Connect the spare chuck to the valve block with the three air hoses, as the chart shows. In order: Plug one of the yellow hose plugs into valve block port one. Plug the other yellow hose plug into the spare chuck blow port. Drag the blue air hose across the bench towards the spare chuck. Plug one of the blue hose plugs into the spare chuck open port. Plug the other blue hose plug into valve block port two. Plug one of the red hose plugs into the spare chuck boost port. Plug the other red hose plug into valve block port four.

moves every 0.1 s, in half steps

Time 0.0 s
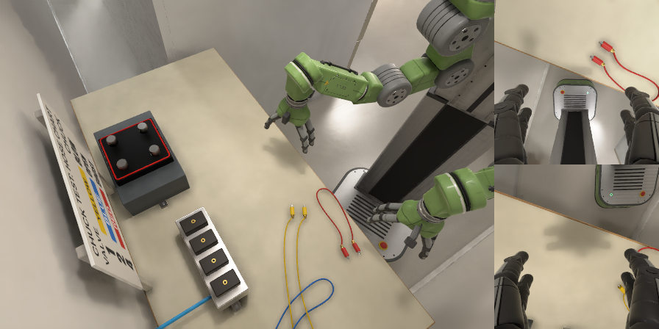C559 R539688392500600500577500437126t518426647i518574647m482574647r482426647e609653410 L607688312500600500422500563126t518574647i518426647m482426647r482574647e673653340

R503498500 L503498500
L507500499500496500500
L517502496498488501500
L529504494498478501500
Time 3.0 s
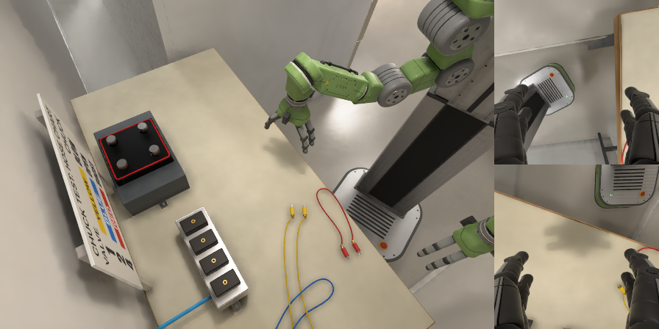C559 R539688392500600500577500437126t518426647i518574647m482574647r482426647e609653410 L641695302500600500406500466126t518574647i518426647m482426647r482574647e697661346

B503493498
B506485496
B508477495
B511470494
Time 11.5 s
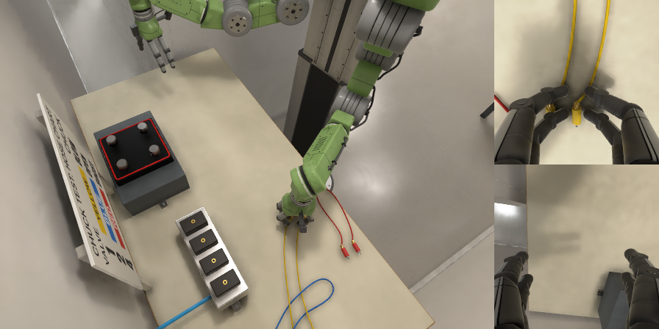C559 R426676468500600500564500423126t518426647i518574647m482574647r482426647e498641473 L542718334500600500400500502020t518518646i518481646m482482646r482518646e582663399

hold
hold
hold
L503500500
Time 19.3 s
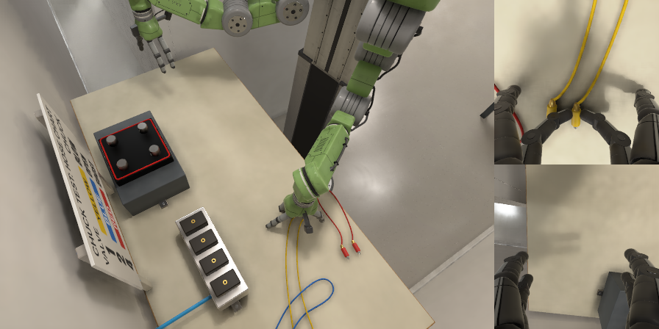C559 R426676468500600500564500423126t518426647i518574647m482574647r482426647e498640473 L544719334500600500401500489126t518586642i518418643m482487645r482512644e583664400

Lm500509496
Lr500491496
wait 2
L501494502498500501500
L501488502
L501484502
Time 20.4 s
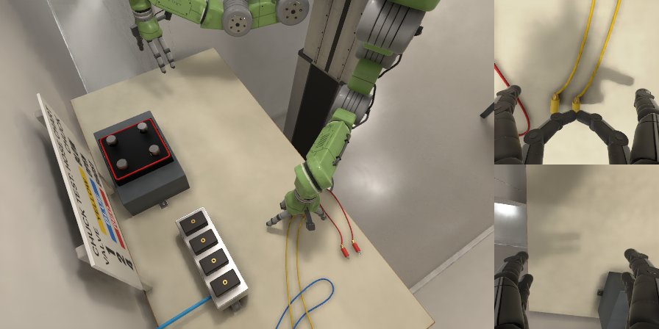C559 R426676468500600500564500423126t518426647i518574647m482574647r482426647e498640473 L544712334499600499401499488126t518586642i518418643m482493642r482507642e583662399

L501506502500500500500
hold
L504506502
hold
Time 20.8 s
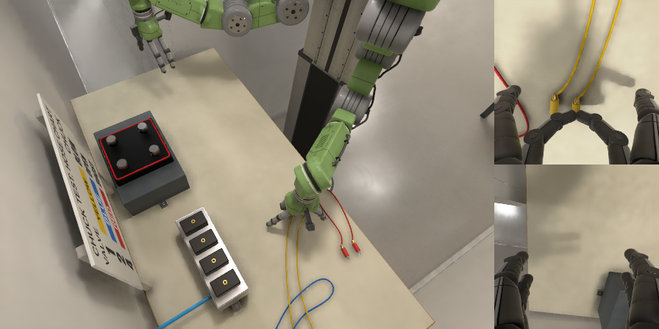C559 R426676468500600500564500423126t518426647i518574647m482574647r482426647e498640473 L544714334499600500401499489126t518586642i518418643m482493642r482507642e583662400

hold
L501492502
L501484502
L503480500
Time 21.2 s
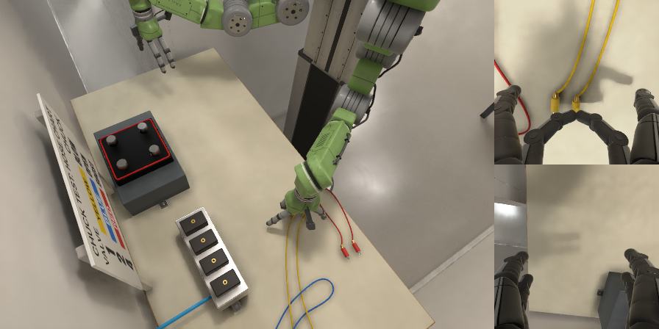C559 R426676468500600500564500423126t518426647i518574647m482574647r482426647e498640473 L544712334499600500401499489126t518586642i518418643m482493642r482507642e583662400

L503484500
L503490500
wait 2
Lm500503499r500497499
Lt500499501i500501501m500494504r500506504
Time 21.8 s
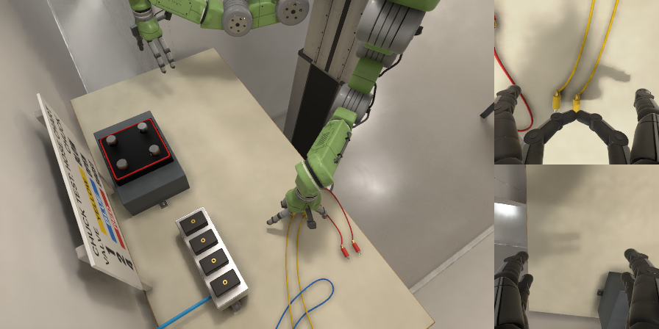C559 R426676468500600500564500423126t518426647i518574647m482574647r482426647e498640473 L544710334499600500401499489126t518586642i518418643m482493642r482507642e582661399

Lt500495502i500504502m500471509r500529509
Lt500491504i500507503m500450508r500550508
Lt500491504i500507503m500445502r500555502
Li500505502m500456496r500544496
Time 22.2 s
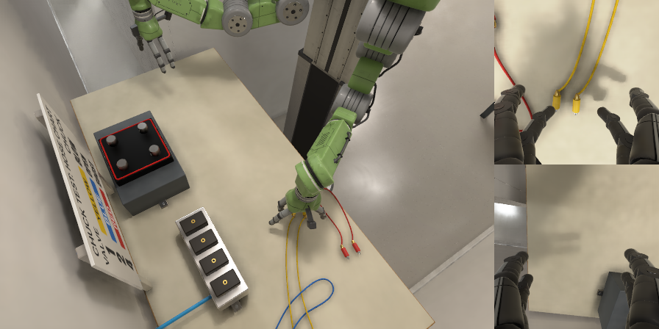C559 R426676468500600500564500423126t518426647i518574647m482574647r482426647e498640473 L544710334499600500401499489126t518578645i518423645m482451652r482549652e582661399

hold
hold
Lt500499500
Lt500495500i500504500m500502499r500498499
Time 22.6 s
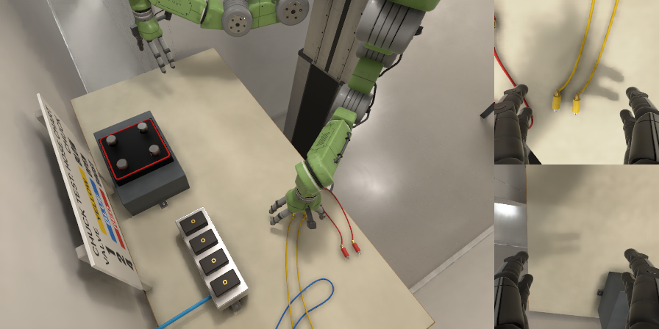C559 R426676468500600500564500423126t518426647i518574647m482574647r482426647e498640473 L544710334499600500401499489126t518575647i518426646m482426647r482574647e582661399

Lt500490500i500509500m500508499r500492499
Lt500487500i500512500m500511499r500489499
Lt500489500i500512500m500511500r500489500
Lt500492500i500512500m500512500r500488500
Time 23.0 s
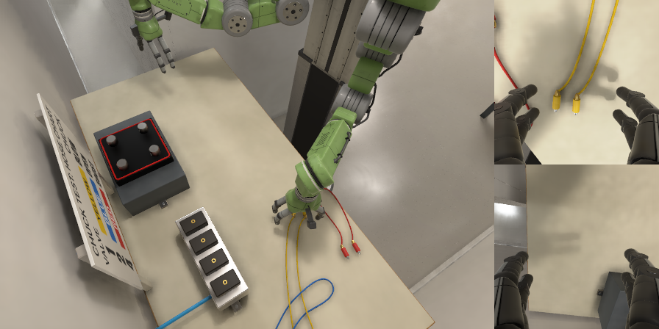C559 R426676468500600500564500423126t518426647i518574647m482574647r482426647e498640473 L544710334499600500401499489105t518561647i518440647m482439647r482561647e582661399

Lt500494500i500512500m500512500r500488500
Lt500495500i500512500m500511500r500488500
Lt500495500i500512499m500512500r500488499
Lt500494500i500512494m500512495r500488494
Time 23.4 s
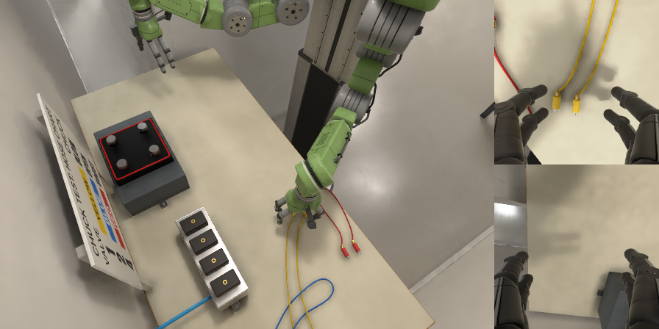C559 R426676468500600500564500423126t518426647i518574647m482574647r482426647e498640473 L544710334499600500401499489084t518554647i518454646m482453647r482546646e582661399

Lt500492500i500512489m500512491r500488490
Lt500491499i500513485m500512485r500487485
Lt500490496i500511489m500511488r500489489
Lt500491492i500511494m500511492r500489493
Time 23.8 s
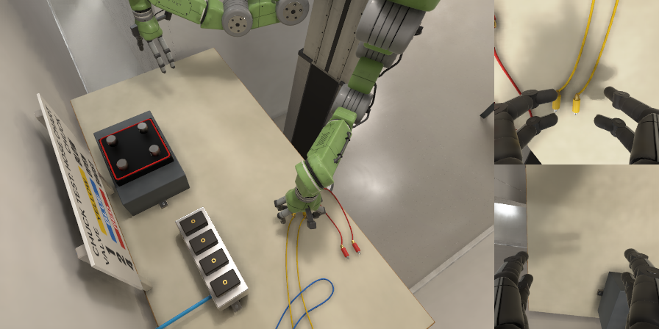C559 R426676468500600500564500423126t518426647i518574647m482574647r482426647e498640473 L544710334499600500401499489057t518542645i518470631m482469632r482530631e582661399

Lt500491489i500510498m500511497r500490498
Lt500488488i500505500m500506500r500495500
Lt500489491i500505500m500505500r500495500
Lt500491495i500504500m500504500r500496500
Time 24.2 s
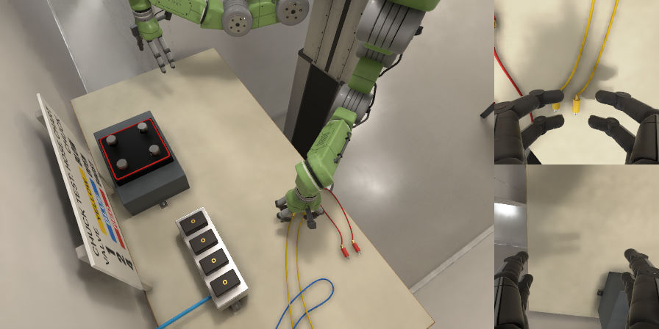C559 R426676468500600500564500423126t518426647i518574647m482574647r482426647e498640473 L544710334499600500401499489035t518529631i518478631m482477631r482523631e582661399

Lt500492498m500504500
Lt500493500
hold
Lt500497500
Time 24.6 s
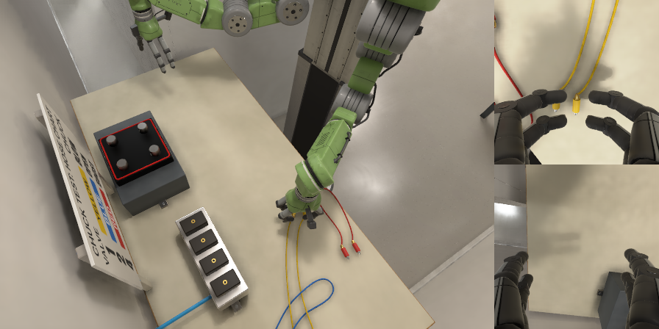C559 R426676468500600500564500423126t518426647i518574647m482574647r482426647e498640473 L544710334499600500401499489025t518521631i518480630m482480631r482520630e582661399

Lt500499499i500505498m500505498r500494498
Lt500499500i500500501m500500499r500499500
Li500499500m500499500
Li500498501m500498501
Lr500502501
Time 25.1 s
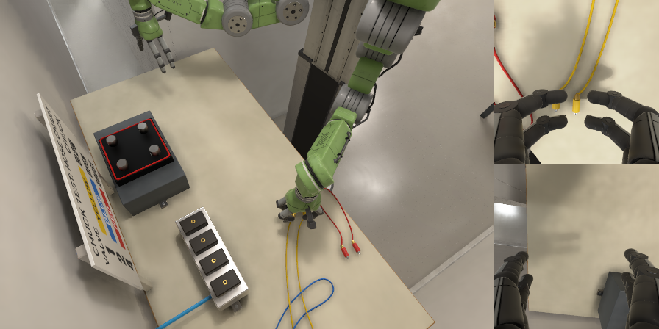C559 R426676468500600500564500423126t518426647i518574647m482574647r482426647e498640473 L544710334499600500401499489023t518520631i518481631m482481631r482519631e582661399

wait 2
L501502502
L500504500
L500506500500502500500
L501510502
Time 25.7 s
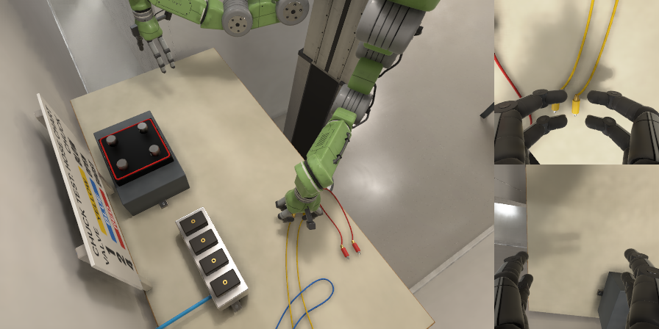C559 R426676468500600500564500423126t518426647i518574647m482574647r482426647e498640473 L544711334500600500401500489023t518520631i518481631m482481631r482519631e582661399

L500510503
L500510503
L501510502
L501510502
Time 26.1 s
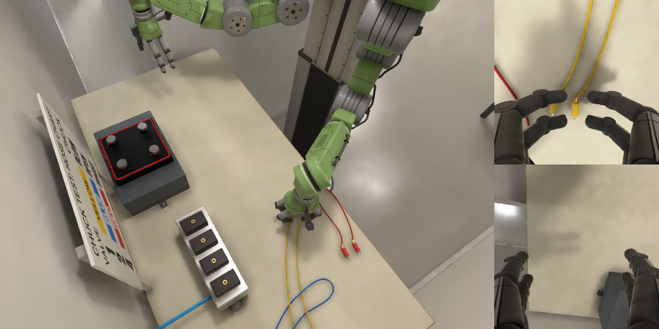C559 R426676468500600500564500423126t518426647i518574647m482574647r482426647e498640473 L544714334500600500401500489023t518520631i518481631m482481631r482519631e583662399

L500510500
L500510500
L501510502
L501510502
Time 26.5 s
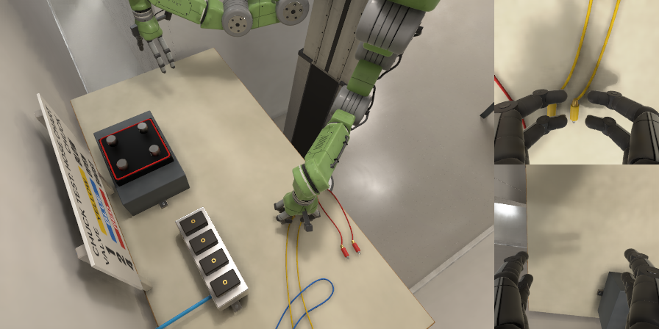C559 R426676468500600500564500423126t518426647i518574647m482574647r482426647e498640473 L543716334500600500401500489023t518520631i518481631m482481631r482519631e583663399

L503510500
L503510500
L501510502
L500510500
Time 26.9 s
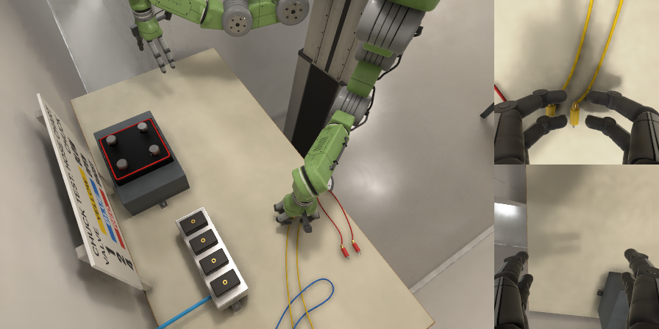C559 R426676468500600500564500423126t518426647i518574647m482574647r482426647e498640473 L543718334500600500401500489023t518520631i518481631m482481631r482519631e583664400

L498510501
L498508501
L496504501
L493502501
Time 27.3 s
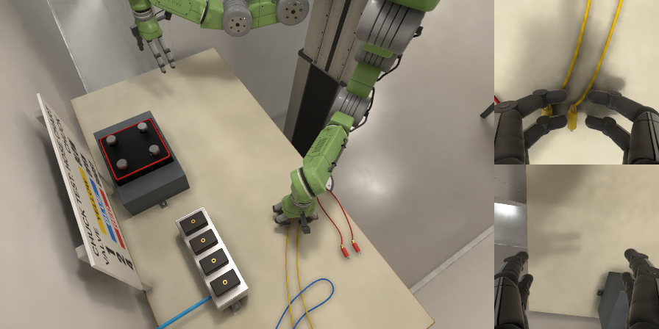C559 R426676468500600500564500423126t518426647i518574647m482574647r482426647e498640473 L542720334500600500401500489023t518520631i518481631m482481631r482519631e582665399

L490500501
L489500499
L490500498
L492500499
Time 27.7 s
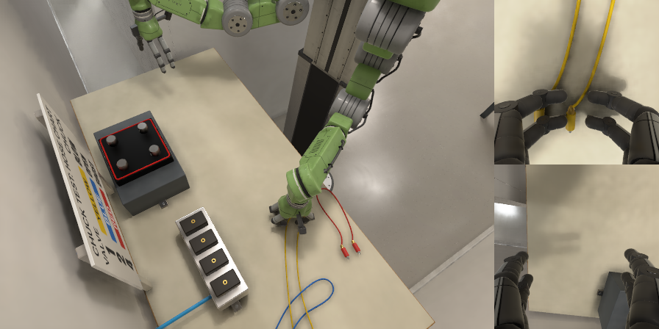C559 R426676468500600500564500423126t518426647i518574647m482574647r482426647e498640473 L540721334500600500401500489023t518520631i518481631m482481631r482519631e582665398

L494500500
L494500500
L496500501
L497502500
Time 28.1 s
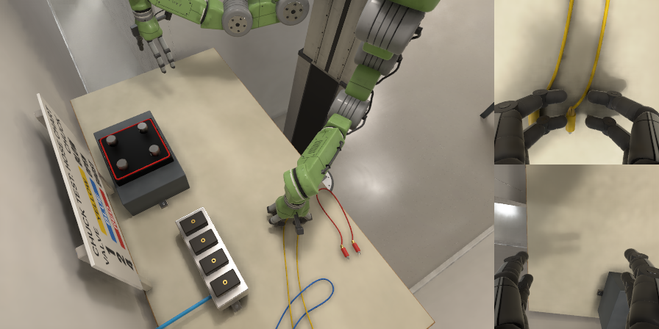C559 R426676468500600500564500423126t518426647i518574647m482574647r482426647e498640473 L538721334500600500401500489023t518520631i518481631m482481631r482519631e581665397

hold
hold
hold
L501498502500502500500
L501498502500506500500
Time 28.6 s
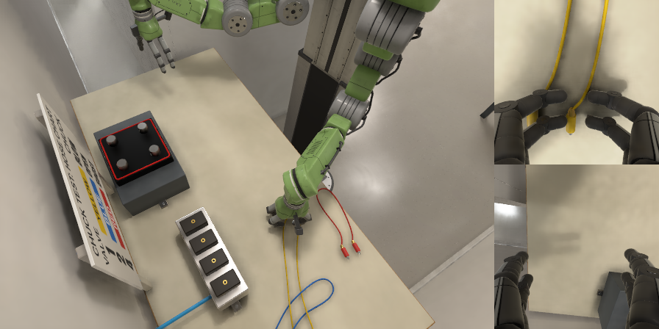C559 R426676468500600500564500423126t518426647i518574647m482574647r482426647e498640473 L538721334500600500401500490023t518520631i518481631m482481631r482519631e581665397

L503498503500510500500
L503500503500514500500
L503500503500516500500
L503498503500518500500
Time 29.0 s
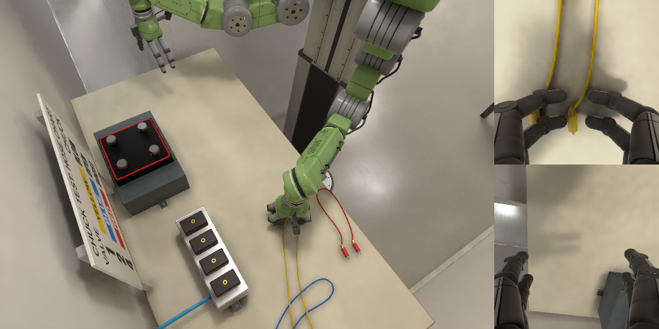C559 R426676468500600500564500423126t518426647i518574647m482574647r482426647e498640473 L538721334500600500400500500023t518520631i518481631m482481631r482519631e581665397

L503498503500518500500
L503500503500518500500
L501502504500514500500
L500504503
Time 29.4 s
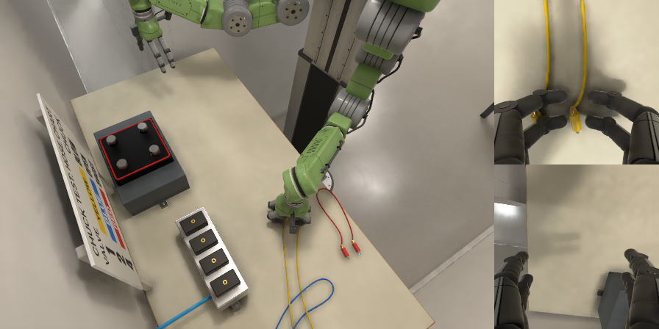C559 R426676468500600500564500423126t518426647i518574647m482574647r482426647e498640473 L538721335500600500401500512023t518520631i518481631m482481631r482519631e581664398

L501506502
L502504499
L502504499
L501504502
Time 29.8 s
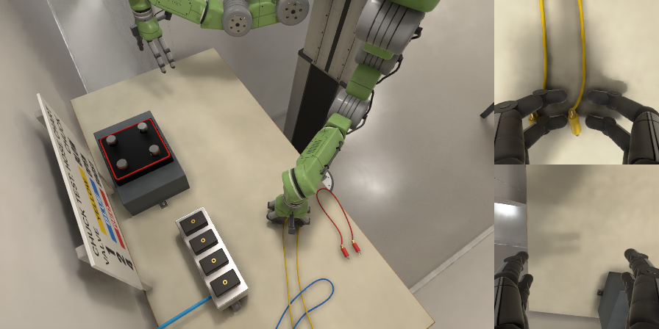C559 R426676468500600500564500423126t518426647i518574647m482574647r482426647e498640473 L538722335500600500401500513023t518520631i518481631m482481631r482519631e581665397

L501504502
L503502500
L503504500
hold
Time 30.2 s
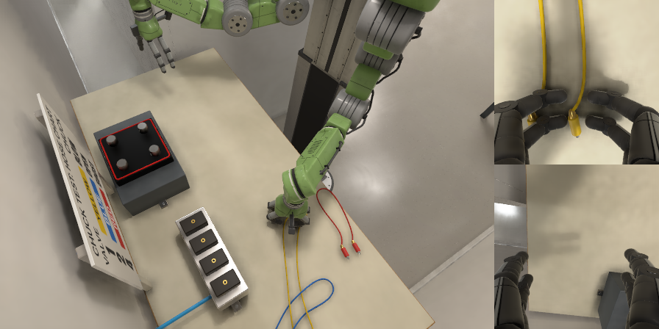C559 R426676468500600500564500423126t518426647i518574647m482574647r482426647e498640473 L538723335500600500401500513023t518520631i518481631m482481630r482519630e581665397

L503500500
hold
hold
hold
hold
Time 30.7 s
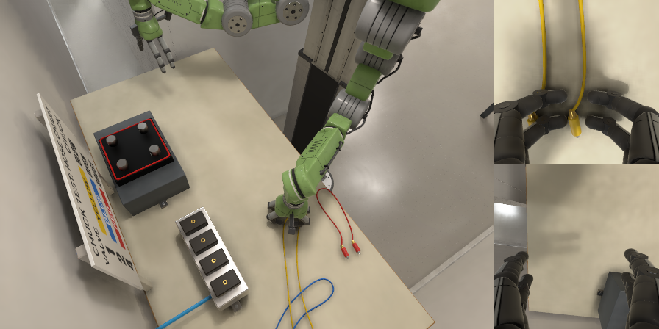C559 R426676468500600500564500423126t518426647i518574647m482574647r482426647e498640473 L538723335500600500401500513023t518520631i518481631m482481631r482519631e581665397

hold
Lt500495500i500504500m500504500r500496500
Li500505500m500505500r500495500
Lt500495500i500505500m500505500
Lt500497500i500505500m500505500r500495500
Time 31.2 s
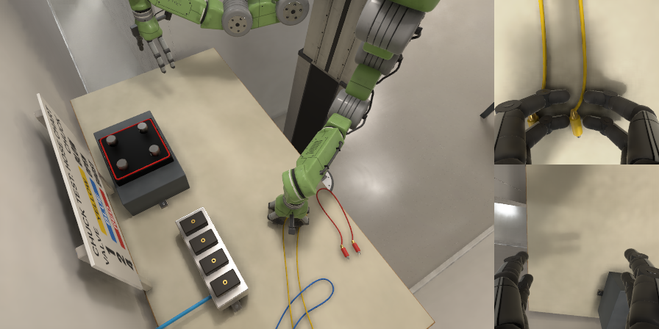C559 R426676468500600500564500423126t518426647i518574647m482574647r482426647e498640473 L538723335500600500401500513014t518515630i518485631m482485631r482516630e581665397

Lt500497500i500505500m500505500r500495500
L501502502i500505500m500501500r500498500
Lt500497500i500505500m500499500r500501500
Lt500496500i500505500
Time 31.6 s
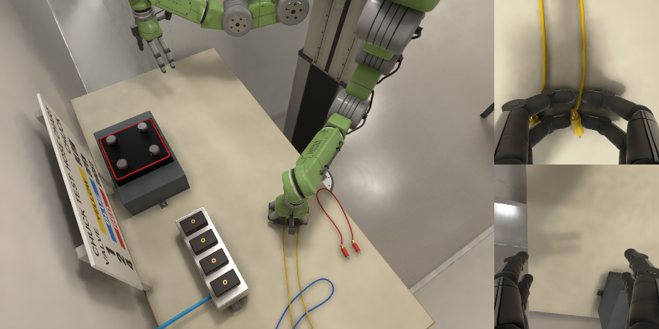C559 R426676468500600500564500423126t518426647i518574647m482574647r482426647e498640473 L538723335500600500401500513006t518512631i518490631m482486631r482514631e581665397

Lt500496500i500505500
L503500500t500496500i500505500
Lt500496500i500505500
L503502500t500496500i500505500
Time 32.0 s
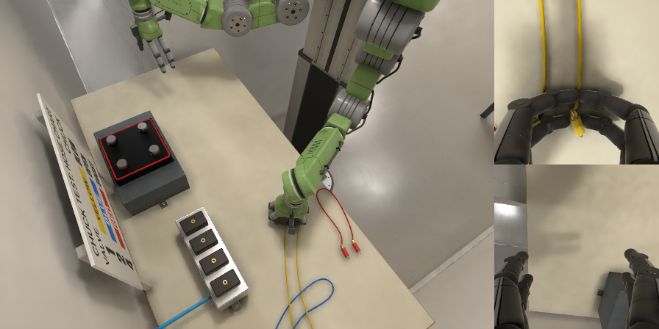C559 R426676468500600500564500423126t518426647i518574647m482574647r482426647e498641473 L538723335500600500401500513000t518509631i518494631m482485631r482515631e581665397

Lt500500499i500502499m500502499r500499499
Lt500497498i500505497m500505498r500495498
Lt500496497i500507495m500507497r500493497
L501502502501500502500
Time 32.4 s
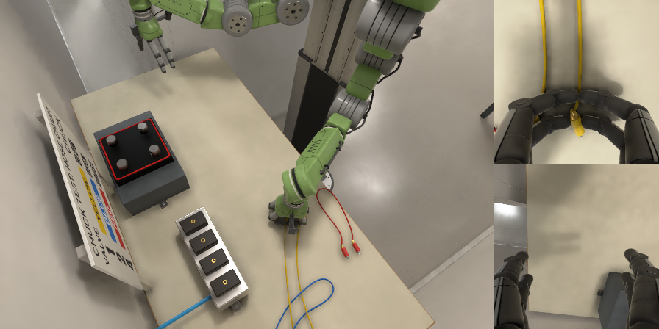C559 R426676468500600500564500423126t518426647i518574647m482574647r482426647e498641473 L538723335500600500401500513000t518509631i518495631m482486630r482514630e581665398

Lr500495498
hold
hold
L501494502
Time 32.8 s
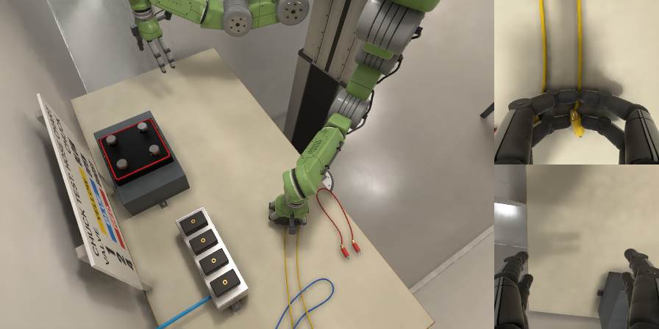C559 R426676468500600500564500423126t518426647i518574647m482574647r482426647e498640473 L538723335499600500401500513000t518509631i518495631m482486630r482513630e581665398

L501486502
L501480502
L501480502
L501480502
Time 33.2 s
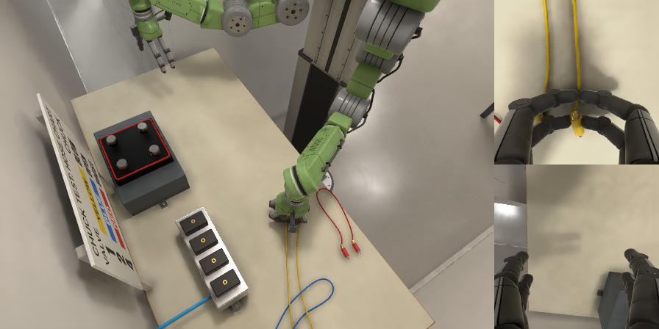C559 R426676468500600500564500423126t518426647i518574647m482574647r482426647e498640473 L538719335499600500401499513000t518509631i518495631m482486630r482513630e581664398

L503480500
L503480500
L502482499
L500482500
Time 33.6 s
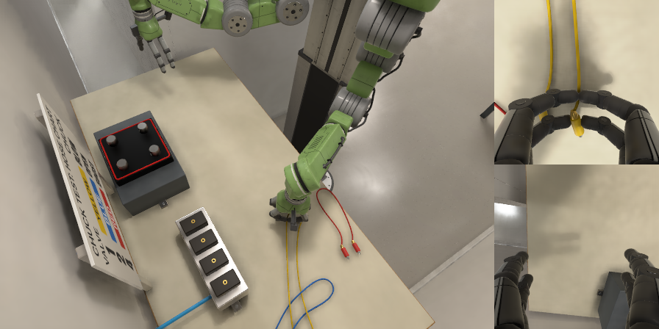C559 R426676468500600500564500423126t518426647i518574647m482574647r482426647e498640473 L538715335499600500401499513000t518509631i518495631m482486630r482513630e581663397

L501482502
L501488502
hold
hold
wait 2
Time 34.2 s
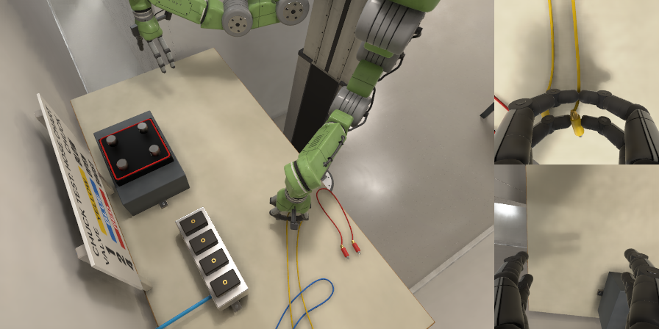C559 R426676468500600500564500423126t518426647i518574647m482574647r482426647e498640473 L538713335499600500401499513000t518509631i518495631m482486630r482513630e581662397

hold
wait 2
L499496496500494500500
L498494491500486500500
L495492485499476498500
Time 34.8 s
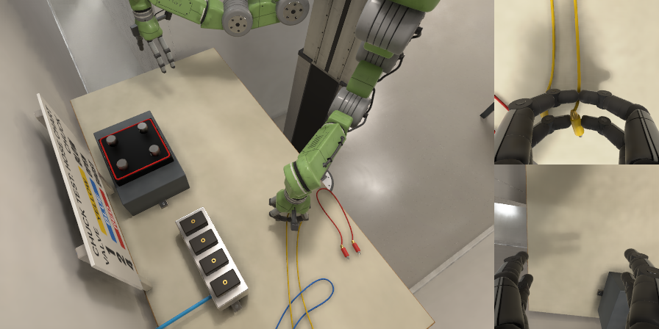C559 R426676468500600500564500423126t518426647i518574647m482574647r482426647e498640473 L537712334499600500400499508000t518509631i518495631m482486630r482513630e580662396

L493490482499470498500
L492488481500468500500
L494490481500468500500
L493490480498468501500
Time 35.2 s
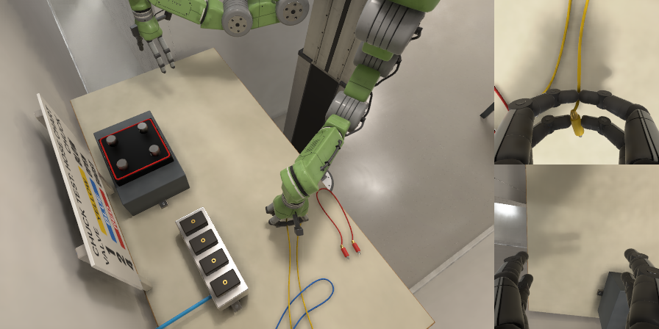C559 R426676468500600500564500423126t518426647i518574647m482574647r482426647e498640473 L535711330500600500401500484000t518509631i518495631m482486630r482513630e578662392

L493490480498468501500
L493492480500468500500
L493494480500468500500
L490494479500468500500
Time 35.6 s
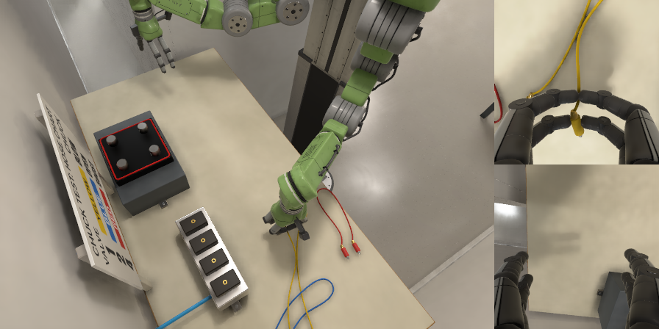C559 R426676468500600500564500423126t518426647i518574647m482574647r482426647e498640473 L533709325500600500408500461000t518509631i518495631m482486630r482513630e575662388

L490494479498466501500
L493496480498468501500
L494496481500468500500
L493496480500468500500
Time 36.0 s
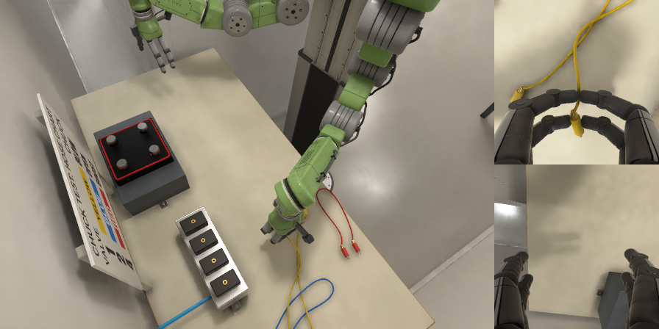C559 R426676468500600500564500423126t518426647i518574647m482574647r482426647e498640473 L531708320500600500420500439000t518509631i518495631m482486630r482513630e572662383

L493498480498468501500
L493498480498468501500
L495500478500466500500
L496500480500466500500
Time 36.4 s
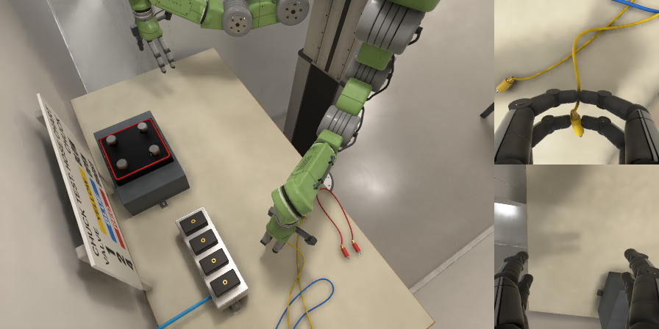C559 R426676468500600500564500423126t518426647i518574647m482574647r482426647e498640473 L529708315500600499438500422000t518509631i518495631m482486630r482513630e570662379

L494498481498468501500
L493498480498468501500
L493498480500468500500
L494500481500468500500
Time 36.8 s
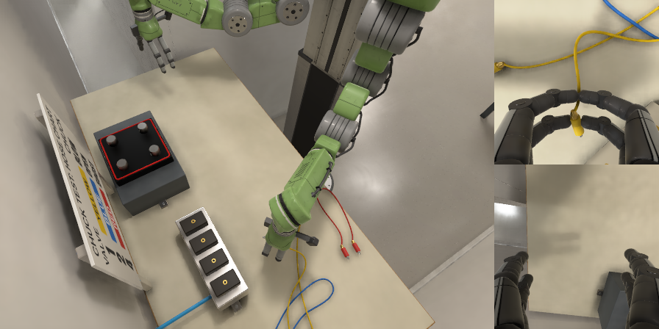C559 R426676468500600500564500423126t518426647i518574647m482574647r482426647e498640473 L527708311500600499459500409000t518509631i518495631m482486630r482513630e567662375

L494498481500468500500
L493498480498468501500
L493500480498468501500
L494500481500468500500
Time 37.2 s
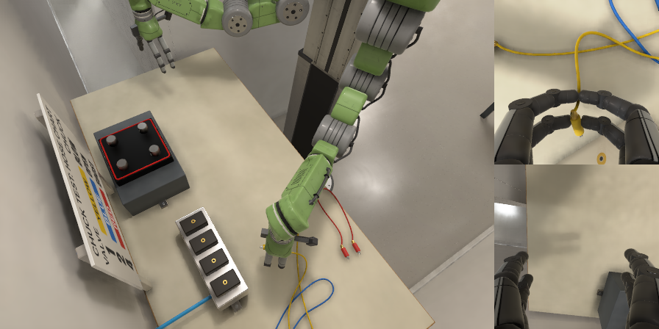C559 R426676468500600500564500423126t518426647i518574647m482574647r482426647e498640473 L526708306500600499482499402000t518509631i518495631m482486630r482513630e565662371

L494498481500468500500
L494498481498468501500
L494498481498468501500
L496498483498472501500
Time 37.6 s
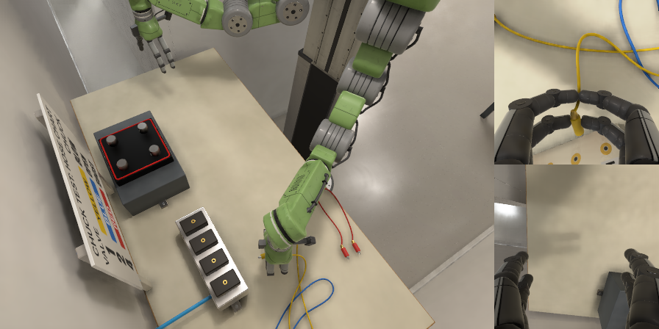C559 R426676468500600500564500423126t518426647i518574647m482574647r482426647e498640473 L524708301500600499507499400000t518509631i518495631m482486630r482513630e563662367

L497500487500476500500
L498500491500482500500
L498500494500486500500
L500498497
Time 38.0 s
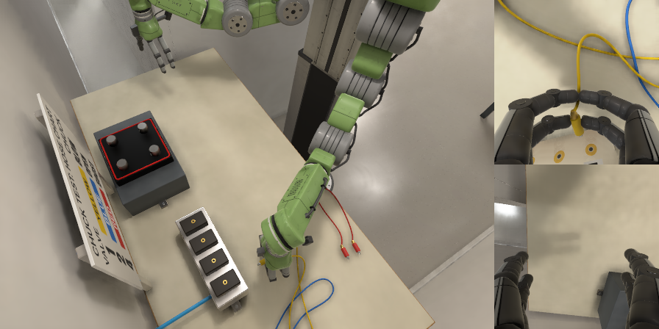C559 R426676468500600500564500423126t518426647i518574647m482574647r482426647e498640473 L523709299501600500522499402000t518509631i518495631m482486630r482513630e562661364

L502498499
hold
hold
hold
L488506495
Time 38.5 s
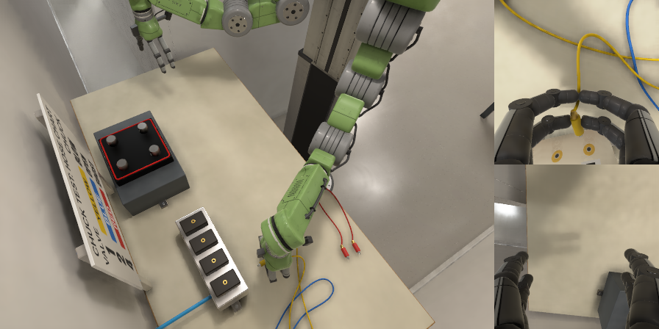C559 R426676468500600500564500423126t518426647i518574647m482574647r482426647e498640473 L523709298501600499522499402000t518509631i518495631m482486630r482513630e562661364

L477512488500500503500
L474514485
L476514484
L476514484
